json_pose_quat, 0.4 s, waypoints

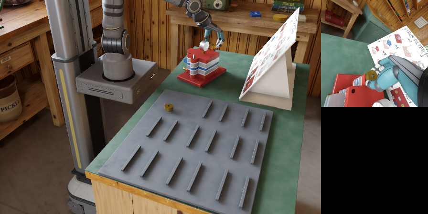R 438 178 121, 0 0 -100, 84 55 0, 23, tips 12 22 104, 18 57 105, 4 57 105. Base. Camera 728 -1112 657, -32 77 -55, 92 38 -1
{"arm": {"position": [0.438, 0.178, 0.121], "rotation": [0.001, -0.476, -0.880, 0.001], "gripper": 0.023, "thumb": [0.012, 0.022, 0.104], "index": [0.018, 0.057, 0.105], "middle": [0.004, 0.057, 0.105]}, "base": [0.000, 0.000, 0.000]}

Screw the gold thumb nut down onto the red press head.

{"arm": {"position": [0.438, 0.179, 0.123], "rotation": [0.001, -0.476, -0.879, 0.000], "gripper": 0.024, "thumb": [0.012, 0.020, 0.104], "index": [0.018, 0.059, 0.105], "middle": [0.003, 0.058, 0.105]}}
